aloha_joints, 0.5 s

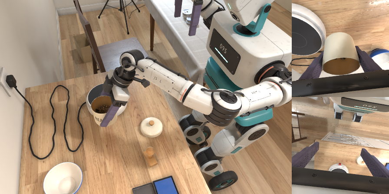R joints 139 23 -80 88 -41 115 -99, 293 -84 1237, 0 0 -100, 0 100 0, 128. L joints 103 15 -91 67 77 -79 53, 670 81 1016, 50 0 -87, 0 100 0, 84. Torso joints 305. Camera 664 619 1689, -20 -63 -75, -96 30 0
[1.805, 0.268, -1.590, 1.174, 1.350, -1.382, 0.929, 0.66, 2.434, 0.400, -1.402, 1.535, -0.712, 2.009, -1.729, 1.00, 0.305]

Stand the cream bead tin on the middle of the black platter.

[1.819, -0.017, -1.595, 1.005, 1.344, -1.407, 1.044, 0.57, 2.434, 0.400, -1.401, 1.533, -0.712, 2.009, -1.729, 1.00, 0.304]
